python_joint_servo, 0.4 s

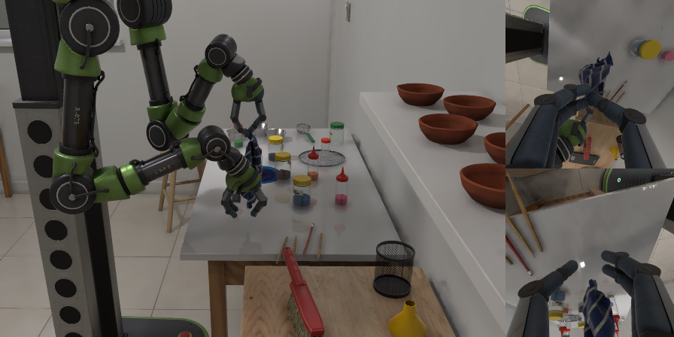R joints -18 -18 128 0 -68 -151, 387 -74 94, -2 32 -95, -100 6 4, 34, tips 0 -26 145, 12 25 146, -12 25 147. L joints -30 3 144 -24 -112 -151, 388 77 270, 1 -10 -100, 98 22 -1, 0, tips 0 4 141, 12 -7 145, -12 -6 145. Torso joints 618. Base. Camera 507 -1347 728, -7 93 -37, 100 7 -1
right.servo_j([-0.323, -0.319, 2.227, -0.002, -1.192, -2.640])
right.gripper.move(0.034)
right.move_thumb(0.000, -0.026, 0.145)
right.move_index(0.012, 0.025, 0.146)
right.move_middle(-0.012, 0.025, 0.147)
left.servo_j([-0.527, 0.047, 2.520, -0.415, -1.947, -2.637])
left.gripper.move(0.000)
left.move_thumb(0.000, 0.004, 0.141)
left.move_index(0.012, -0.007, 0.145)
left.move_middle(-0.012, -0.006, 0.145)
torso.move(0.618)
base.move(0.000, 0.000, 0.000)

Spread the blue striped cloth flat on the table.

right.servo_j([-0.333, -0.311, 2.132, 0.136, -1.046, -2.636])
right.gripper.move(0.035)
right.move_thumb(0.000, -0.027, 0.145)
right.move_index(0.012, 0.026, 0.146)
left.move_thumb(0.000, -0.009, 0.135)
left.move_index(0.012, 0.006, 0.139)
left.move_middle(-0.012, 0.006, 0.138)
